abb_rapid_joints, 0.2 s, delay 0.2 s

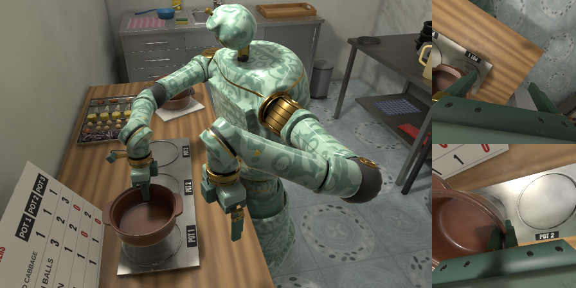R joints 95 -15 -79 56 -140 113 53, 518 143 118, 3 7 -100, -34 -94 -8, 8. L joints 140 81 -105 113 158 -139 87, 400 422 253, 0 0 -100, 0 100 0, 110. Torso joints 246. Base. Camera 612 823 794, -35 -72 -60, -89 45 -1
T_ROB_R: MoveAbsJ [95.4,-15.1,-78.6,56.3,-140.0,113.3,52.8], vmax, fine, tool0;
T_ROB_R: g_MoveTo 7.7;
T_ROB_L: MoveAbsJ [139.8,81.3,-105.0,113.0,157.7,-139.2,86.7], vmax, fine, tool0;
T_ROB_L: g_MoveTo 110.0;
Set_torso [245.6];
Set_base [0.0,0.0,0.0];

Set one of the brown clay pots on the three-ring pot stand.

T_ROB_R: MoveAbsJ [94.2,-14.4,-80.2,57.7,-138.3,110.0,56.0], vmax, fine, tool0;
T_ROB_R: g_MoveTo 0.0;
T_ROB_L: MoveAbsJ [136.9,81.6,-103.1,113.3,156.3,-138.2,86.0], vmax, fine, tool0;
Set_torso [251.2];
Set_base [-0.3,-0.1,0.0];
